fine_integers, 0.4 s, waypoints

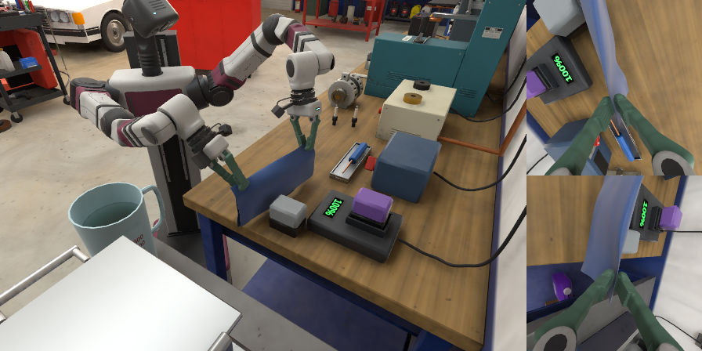R 567 219 1011, 36 56 -74, 64 43 64, 3. L 431 424 1015, 23 9 -97, -79 -56 -23, 2. Camera 1132 157 1453, -79 16 -59, 20 98 0
56687,21892,101119,12133,25774,10851,266,43108,42384,101466,-26149,13635,-2395,218

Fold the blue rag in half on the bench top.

56683,21881,101134,12133,25770,10851,563,43108,42386,101453,-26153,13637,-2392,0
